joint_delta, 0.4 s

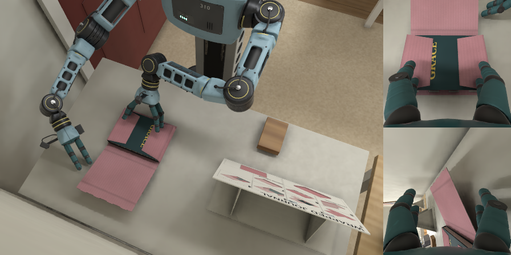R joints 63 23 -47 43 -72 53 -76, 723 -130 80, 49 76 -43, -11 -44 -89, 112, tips 19 -66 131, 19 66 131, -19 66 131, -19 -66 131. L joints 81 10 -95 105 -140 93 9, 487 -39 52, 65 4 -76, 6 -100 0, 112, tips 19 66 131, 19 -66 131, -19 -66 130, -19 67 131. Torso joints 624. Base. Camera 852 379 1155, -35 -20 -92, -45 89 -3

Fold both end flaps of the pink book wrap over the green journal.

R472500525512518462474500i500500500r500500499 L497500497497500498500500t500500500i500501500m500501501r500496502 B500500500
